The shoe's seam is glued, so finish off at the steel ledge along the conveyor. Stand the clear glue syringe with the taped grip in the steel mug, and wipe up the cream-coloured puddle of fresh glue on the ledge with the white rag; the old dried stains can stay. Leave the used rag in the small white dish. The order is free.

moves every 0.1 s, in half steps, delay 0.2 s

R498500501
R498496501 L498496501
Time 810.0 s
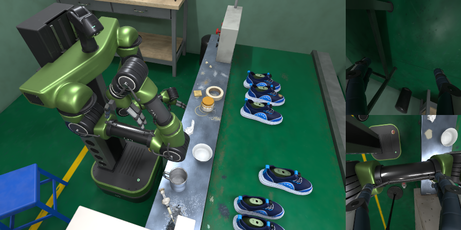C549 R453643369500600500595500470126t500425646i512574647m488574647e500667355 L506795521542588523412533534126t500575645i512426647m488426647e415746479

R498490501e500494500 L498490501e500492500
R497482499e500484500 L498482501e500482500
R497472499e499472498 L500470500e500470500
R497460499e499462498 L500460500e500460500
R498450501e500452500 L500450500e500452500
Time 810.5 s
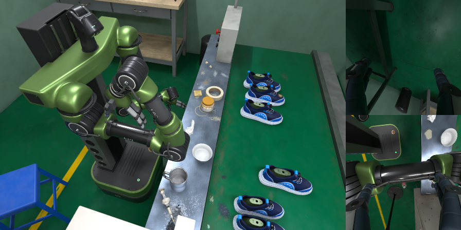C549 R454641369500600500595500470126t500425646i512574647m488574647e500665355 L506793521542588523412533534126t500575645i512426647m488426647e415743479

R498438501e500440500 L498440501e500446500
R498430501e502430499 L498430501e501444502
R497432499e500434500 L497432499e500442500
R497438499e500438500 L499436498e501442502
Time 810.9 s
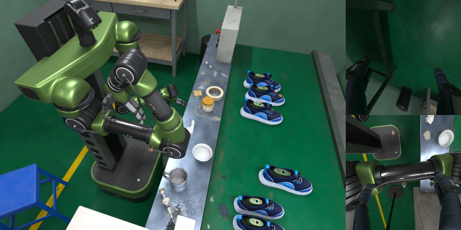C549 R454632369500600500595500470126t500425646i512574647m488574647e500657355 L506784521542588523412533534126t500575645i512426647m488426647e415736479

R497438499e500440500 L499438498e501442502
R498442501e500444500 L500442500e500442500
R498442501e500442500 L498442501e500442500
R497442502e500442500 L498440501e500442500
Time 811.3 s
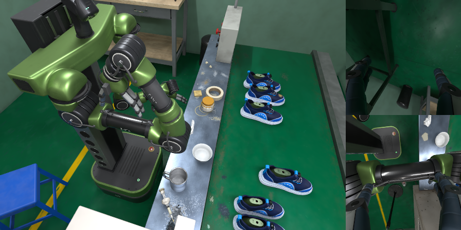C549 R454624369500600500595500470126t500425646i512574647m488574647e500647355 L506776521542588523412533534126t500575645i512426647m488426647e415727479

R497442502e500444500 L498442501e500442500
R496440501e500442500 L498440501e500442500
R497442499e500444500 L498442501e500442500
R497442499e500444500 L500442500e500442500
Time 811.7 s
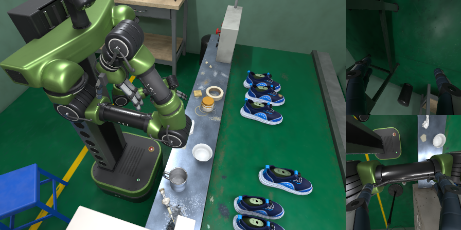C549 R454615369500600500595500470126t500425646i512574647m488574647e500638355 L506766521542588523412533534126t500575645i512426647m488426647e415718479

R498440501e500442500 L500440500e501442502
R498442501e500444500 L500442500e501442502
R498440501e500442500 L498440501e500442500
R498442501e500444500 L498442501e500442500
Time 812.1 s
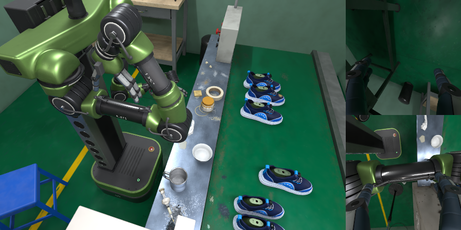C549 R454606369500600500595500470126t500425646i512574647m488574647e500629355 L506758521542588523412533534126t500575645i512426647m488426647e415709479

R497440499e500442500 L497440499e500442500
R497442499e500444500 L497442499e500442500
R497442499e500444500 L497442499e500442500
R498442501e500444500 L498442501e501442502
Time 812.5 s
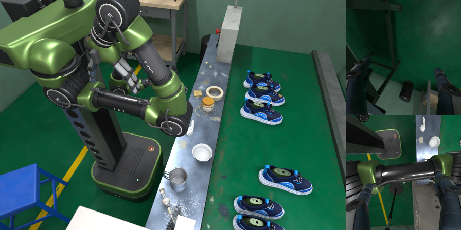C549 R454596369500600500595500470126t500425646i512574647m488574647e500620355 L506748521542588523412533534126t500575645i512426647m488426647e415700479

R498442501e500444500 L500442500e501442502
R497442502e500444500 L500442500e501442502
R496442501e500444500 L500442500e501442502
R496442501e500444500 L498442501e500442500
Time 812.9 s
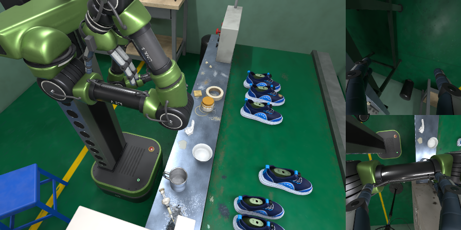C549 R454588369500600500595500470126t500425646i512574647m488574647e500611355 L506740521542588523412533534126t500575645i512426647m488426647e415691479

R497442499e500444500 L498440501e500442500
R498440501e500442500 L498440501e500442500
R498440501e500442500 L498440501e500442500
R498444501e500446500 L498444501e500442500
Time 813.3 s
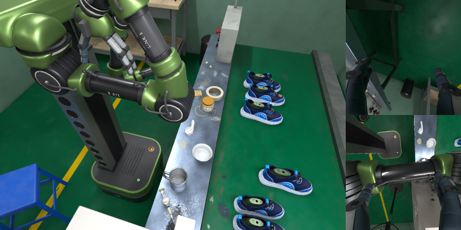C549 R454579369500600500595500470126t500425646i512574647m488574647e500602355 L506731521542588523412533534126t500575645i512426647m488426647e415682479

R497452499e498454501 L498452501e500442500
R497464499e498466501 L497462499e500450500
R496474501 L497474499e500466500
hold
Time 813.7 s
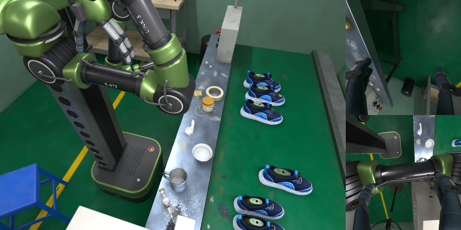C549 R454570369500600500595500470126t500425646i512574647m488574647e500594355 L506722521542588523412533534126t500575645i512426647m488426647e415673479

hold
R498496501 L500496500
hold
hold
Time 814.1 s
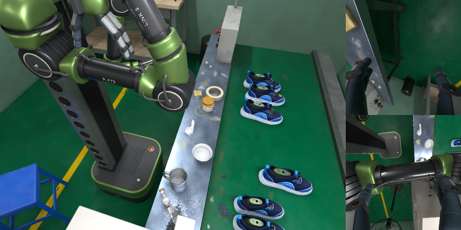C549 R453568369500600500595500470126t500425646i512574647m488574647e500593355 L506720521542588523412533534126t500575645i512426647m488426647e415671479

hold
L500498500500502500500t500499500i500501500m500501500
L499496498500504500500t500495502i500504502m500504502
L502492496500508500500t500497500i500503500m500503500
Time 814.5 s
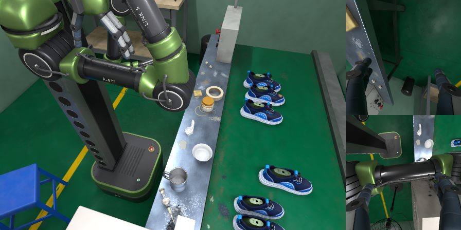C549 R454568369500600500595500470126t500425646i512574647m488574647e500593355 L506720521542588523412533534126t500575645i512426647m488426647e415671479

L503490493498510501500t500496501i500503501m500503501
L506486491499516503500t500500499i500501499m500501499
L508484487498520504500t500497501i500502501m500502501
L510480483498526504500t500500499i500500499m500500499
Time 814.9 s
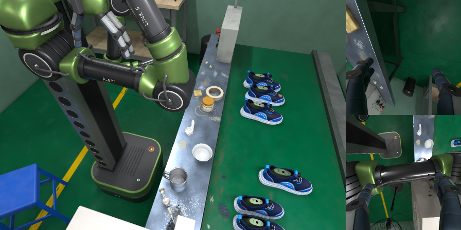C549 R454568369500600500595500470126t500425646i512574647m488574647e500592355 L506719521542588521413533537124t500571646i512430647m488430647e415671479

L512476478498532504500t500498500i500501500m500501500
L513472472498536504500t500500499i500501499m500501499
L514470467499542506500t500497501i500502501m500502501
L515468461499546506500t500500499i500501499m500501499
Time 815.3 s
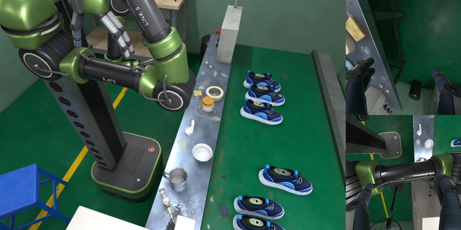C549 R454568369500600500595500470126t500425646i512574647m488574647e500592355 L509716517543589513420531551120t500569646i512431647m488431647e415671480

L516468456500548507500t500497500i500502500m500502500
L515470451500550507500t500500499i500500499m500500499
L516470448500550507500t500497501i500502501m500502501
L514472445500550507500t500501500i500500499m500500499
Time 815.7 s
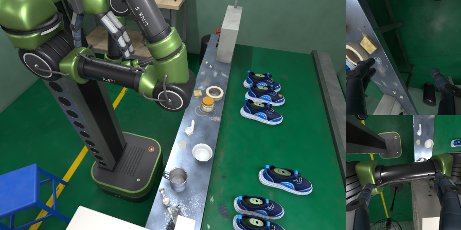C549 R454568369500600500595500470126t500425646i512574647m488574647e500592355 L511712511542591504431529567116t500567646i512433647m488433647e416671482

L512472443500550507500t500500499i500499500m500499500
L511474442501550509500t500497500i500502500m500502500
L510474440501552509500t500499500i500501500m500501500
L511476437503552508500t500497501i500503501m500503501
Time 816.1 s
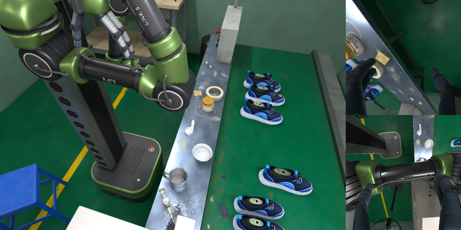C549 R454568369500600500595500470126t500425646i512574647m488574647e500592355 L513707503538592493451526583116t500567646i512433647m488433647e417672485

L510476436502552506500t500500499i500501500m500501500
L510478433502550506500t500497500i500502500m500502500
L507480432504550507500t500500499
L508482430504550507500t500497501i500501500m500501500
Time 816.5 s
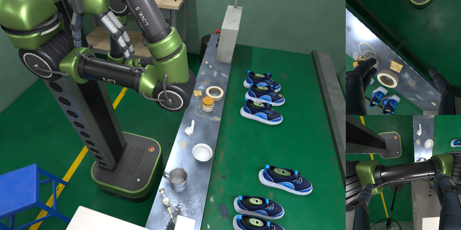C549 R454568369500600500595500470126t500425646i512574647m488574647e500592355 L515704493530594485474523594111t500564646i512436647m488436647e420672488

L507484428504552507500t500501500i500499500m500499500
L507484428503552505500i500500499m500500499
L504486427503552505500t500500499i500501499m500501499
L504486427505550504500t500496500i500502500m500502500
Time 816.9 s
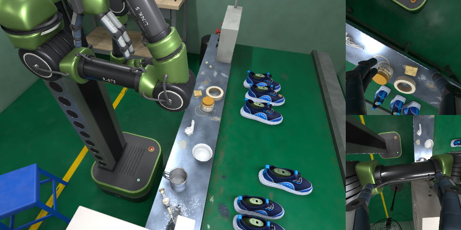C549 R454568369500600500595500470126t500425646i512574647m488574647e500592355 L516701482522596481500520598109t500563646i512437647m488437647e425673491

L506488426505550504500t500499500
L505488425507550503500i500501500m500501500
L505490425507550503500t500499500
L503492426507550503500t500495501i500503501m500503501
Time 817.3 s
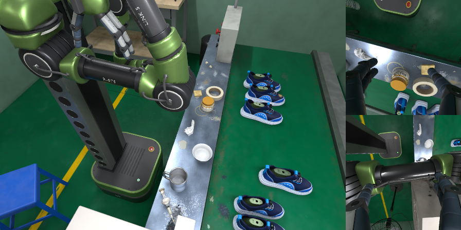C549 R454568369500600500595500470126t500425646i512574647m488574647e500592355 L517699470514597479526517595106t500561646i512438647m488438647e430674492

L502492428507552503500t500499500i500502500m500502500
L502494428507552503500t500497500i500503500m500503500
L502496428507552503500t500501499i500501499m500501499
L502496428508550502500t500497500i500501500m500501500
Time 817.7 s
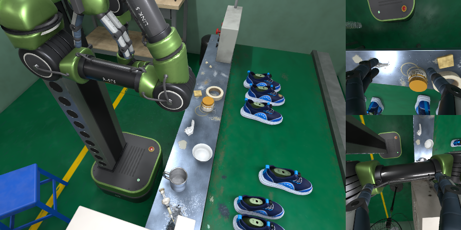C549 R454568369500600500595500470126t500425646i512574647m488574647e500592355 L518698459507598480550514585101t500559646i512441647m488441647e435675491

L501498430507550500500t500499500
L501498430507550500500t500501500
L499500431506550498500t500499500
L500502432506550498500t500501500i500501500m500501500
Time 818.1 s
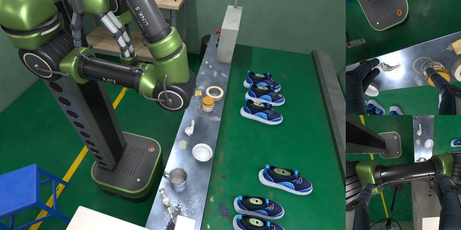C549 R454568369500600500595500470126t500425646i512574647m488574647e500592355 L519698447501599484571511569098t500558646i512442647m488442647e440675489

L500502435506550498500t500499500i500499500m500499500
L502504438508552497500t500496500i500503500m500503500
L500506440508552497500t500498500
L501508441507550496500t500496500
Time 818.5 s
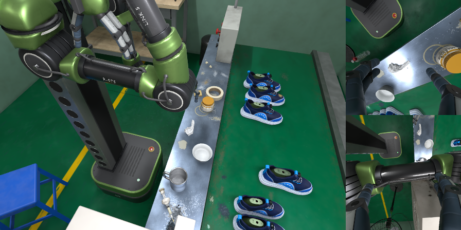C549 R454568369500600500595500470126t500425646i512574647m488574647e500592355 L519698437497599488587508548098t500558646i512442647m488442647e444675486

L502508443505550497500t500500499
L502510446505550497500t500501500
L502510450507550496500t500500501
L502512453506550494500t500500501i500501500m500501500
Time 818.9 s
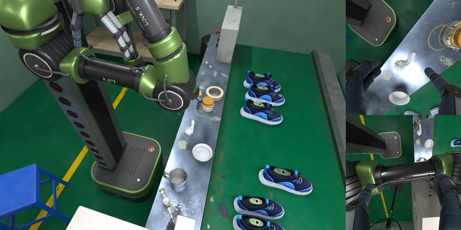C549 R454568369500600500595500470126t500425646i512574647m488574647e500592355 L519700428496600493597505523092t500555645i512445647m488445647e446675483

L501512458504546495500t500498500i500502500m500502500
L500512464504544495500t500496500i500502500m500502500
L500512471504538495500t500499500i500502500m500502500
L502510477501534494500t500497500i500504500m500504500
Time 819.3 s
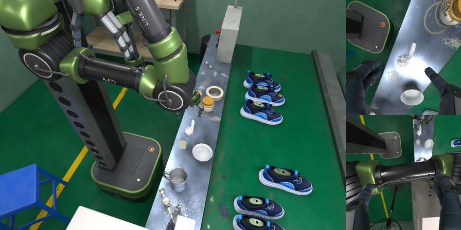C549 R454568369500600500595500470126t500425646i512574647m488574647e500592355 L520702421497600498600503497091t500554646i512446647m488446647e448675481

L502510482501528494500t500500499i500502500m500502500
L500508486501524497500t500497500i500502500m500502500
L500506490501520497500t500500499i500500499m500500499
L500504493501514497500t500500501i500501500m500501500
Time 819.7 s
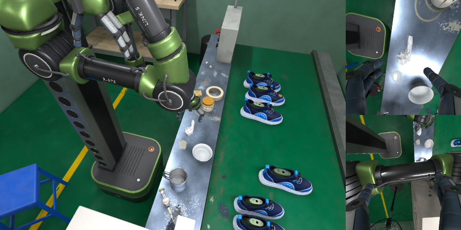C549 R454568369500600500595500470126t500425646i512574647m488574647e500592355 L520704417500600499598500479086t500552645i512449647m488449647e448675481

L499504496501510497500t500501500
L499502498
hold
hold
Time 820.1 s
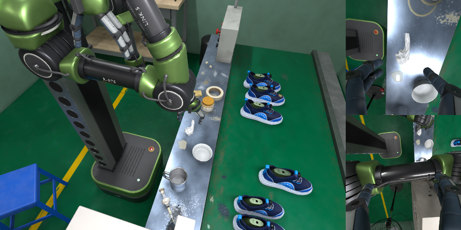C549 R454568369500600500595500470126t500425646i512574647m488574647e500592355 L521705416501600500596499471085t500552646i512449647m488449647e447675481

hold
hold
hold
L497498502
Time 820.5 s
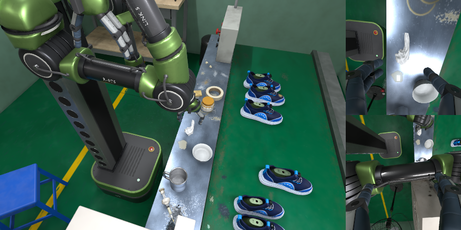C549 R454568369500600500595500470126t500425646i512574647m488574647e500592355 L521705415501600500595499470085t500552645i512450647m488450647e447675482

hold
hold
hold
L498506501499500503500t500496500i500504500m500504500
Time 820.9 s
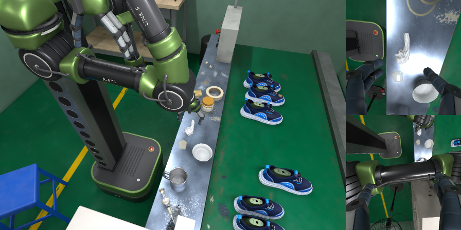C549 R454568369500600500595500470126t500425646i512574647m488574647e500592355 L520705416501600500595499470085t500552645i512450647m488450647e447675482

L499518503t500495500i500505500m500505500
L501532502t500495500i500505500m500505500
L499546503t500499500i500501500m500501500
L498554501t500494500i500505500m500505500
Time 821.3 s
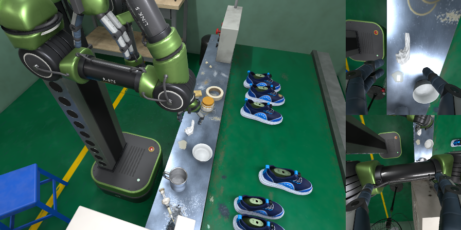C549 R454568369500600500595500470126t500425646i512574647m488574647e500592355 L520706416500600500595500470078t500548645i512453647m488453647e447675482

L498560501t500497500i500503500m500503500
L498560501t500494500i500505500m500505500
L498558501t500501500i500501500m500501500
L498550501t500501500
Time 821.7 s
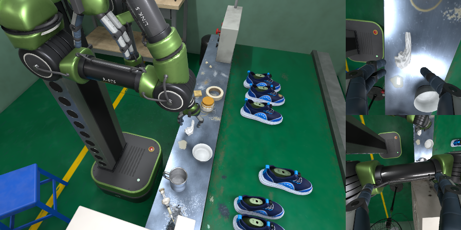C549 R454568369500600500595500470126t500425646i512574647m488574647e500592355 L521716416499600500595501470069t500543645i512457647m488457647e446675483

L498538501i500499500m500499500
L497524502
L498512501
hold
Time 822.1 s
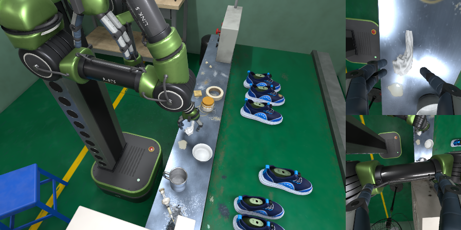C549 R454568369500600500595500470126t500425646i512574647m488574647e500592355 L521722416500600500595500470069t500544645i512458647m488458647e445675484

hold
hold
hold
L498502501
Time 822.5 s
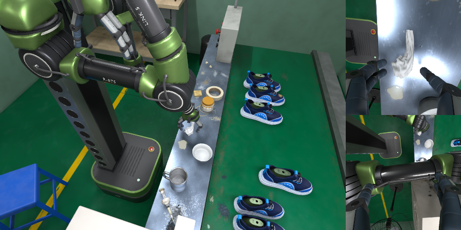C549 R454568369500600500595500470126t500425646i512574647m488574647e500592355 L521723416500600500595500470069t500544645i512458647m488458647e445675484

L501506502
L499508503
L501508502
L498506501
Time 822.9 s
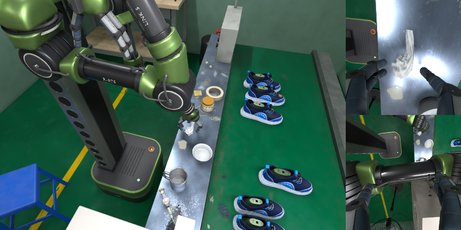C549 R454568369500600500595500470126t500425646i512574647m488574647e500592355 L521724416500600500595500470069t500544645i512458647m488458647e445675484

L498506501
L498504501
L498504501
hold
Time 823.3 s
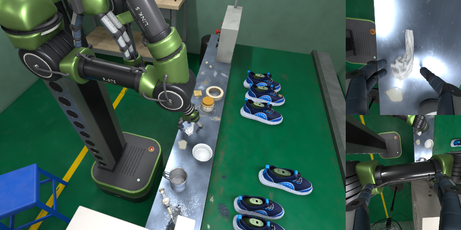C549 R454568369500600500595500470126t500425646i512574647m488574647e500592355 L521725416500600500595500470069t500544645i512458647m488458647e445675484

L498502501
L498502501
L498504501
hold
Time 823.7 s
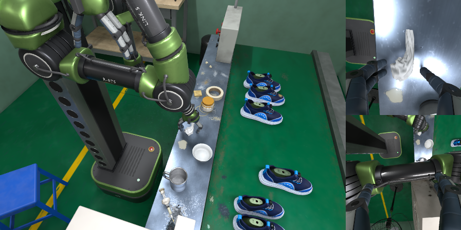C549 R454568369500600500595500470126t500425646i512574647m488574647e500592355 L521726416500600500595500470069t500544645i512458647m488458647e445675484

L498504501
hold
L498502501
L498498501
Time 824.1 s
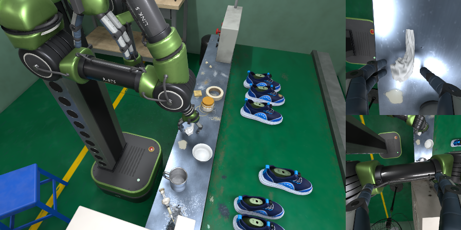C549 R454568369500600500595500470126t500425646i512574647m488574647e500592355 L521726416500600500595500470069t500544645i512457647m488457647e445675484

hold
Li500499500m500499500
hold
hold
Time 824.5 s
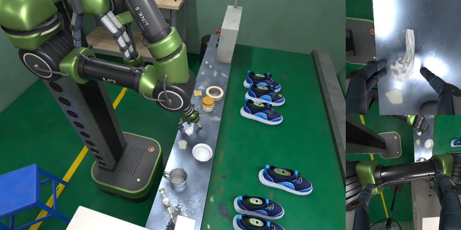C549 R454568369500600500595500470126t500425646i512574647m488574647e500592355 L521726416499600500595500470069t500544645i512457647m488457647e445675484

hold
L500496500
L500494500
hold
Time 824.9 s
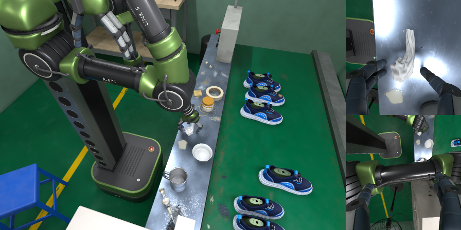C549 R454568369500600500595500470126t500425646i512574647m488574647e500592355 L521726416500600500595500470070t500544645i512457647m488457647e445675484

L498496501
hold
hold
Lt500496500i500504500m500504500
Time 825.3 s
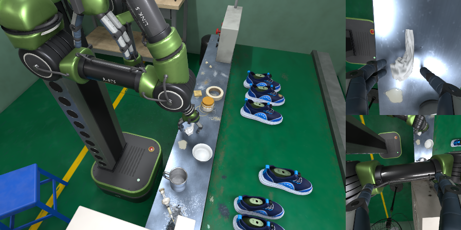C549 R454568369500600500595500470126t500425646i512574647m488574647e500592355 L521726416500600500595500470070t500544645i512457647m488457647e445675484

Lt500495500i500505500m500505500
Lt500495500i500505500m500505500
Lt500495500i500505500m500505500
Lt500495500i500505500m500505500
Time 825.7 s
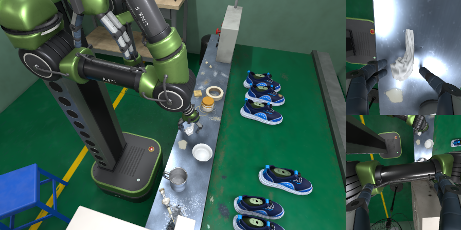C549 R454568369500600500595500470126t500425646i512574647m488574647e500592355 L521726416500600500595500470063t500540645i512460647m488460647e445675484

Lt500495500i500505500m500505500
Lt500495500i500505500m500505500
Lt500495500i500505500m500505500
Lt500495500i500505500m500505500
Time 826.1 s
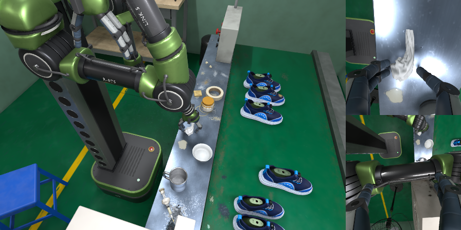C549 R454568369500600500595500470126t500425646i512574647m488574647e500592355 L521726416500600500595500470052t500535646i512466647m488466647e445675484

Lt500495500i500505500m500505500
Lt500495500i500505500m500505500
Lt500495500i500505500m500505500
Lt500495500i500505500m500505500
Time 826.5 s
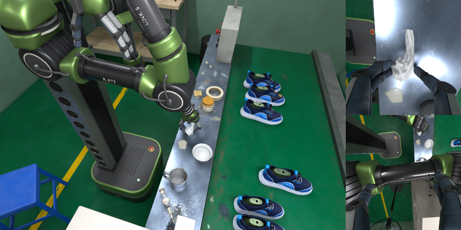C549 R454568369500600500595500470126t500425646i512574647m488574647e500592355 L521726416500600500595500470039t500528646i512472647m488472647e445675484

Lt500495500i500505500m500505500
Lt500495500i500505500m500505500
Lt500495500i500505500m500505500
Lt500495500i500505500m500505500
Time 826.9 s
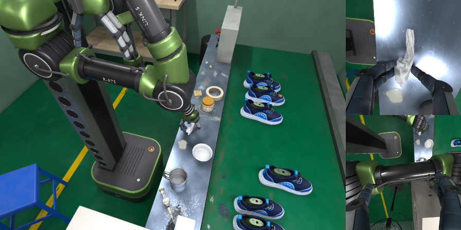C549 R454568369500600500595500470126t500425646i512574647m488574647e500592355 L521726416500600500595500470027t500522646i512478647m488478647e445675484

Lt500495500i500505500m500505500
Lt500495500i500505500m500505500
Lt500495500i500505500m500505500
Lt500495500i500505500m500505500
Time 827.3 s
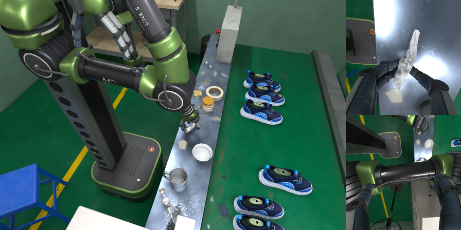C549 R454568369500600500595500470126t500425646i512574647m488574647e500592355 L521726416500600500595500470015t500516646i512484647m488484647e445675484

Lt500495500i500505500m500505500
Lt500495500i500505500m500505500
Lt500495500i500505500m500505500
Lt500495500i500506500m500506500
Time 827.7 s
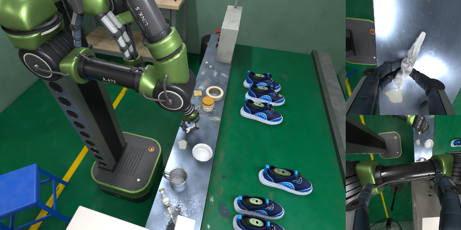C549 R454568369500600500595500470126t500425646i512574647m488574647e500592355 L521726416500600500595500470005t500511646i512489647m488489647e445675484

Lt500495500i500506500m500506500
Lt500494500i500506500m500506500
Li500506499m500506499
Lt500489495i500509496m500509496
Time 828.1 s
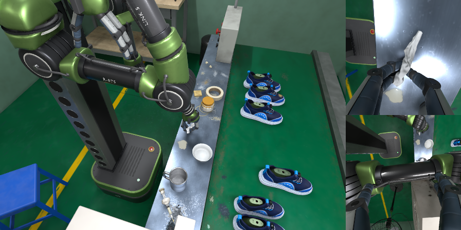C549 R454568369500600500595500470126t500425646i512574647m488574647e500592355 L521726416500600500595500470000t500506646i512494648m488494648e445675484

Lt500480489i500516492m500516492
Lt500474484i500521488m500521488
Li500521489m500521489
hold
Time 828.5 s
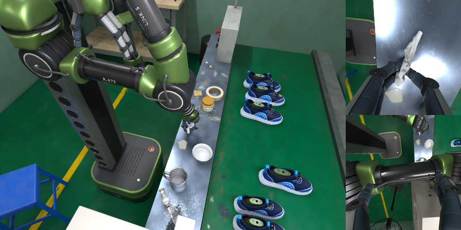C549 R454568369500600500595500470126t500425646i512574647m488574647e500592355 L521726416500600500595500470000t500505647i512495648m488495648e445675484

hold
hold
L498500501
L496502498
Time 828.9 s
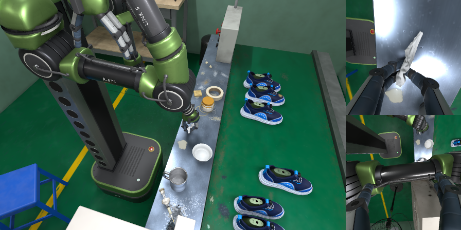C549 R454568369500600500595500470126t500425646i512574647m488574647e500592355 L521726416500600500595500470000t500505646i512495648m488495647e445675484

L489504491
L484504484
L482504481
L479504480t500476485
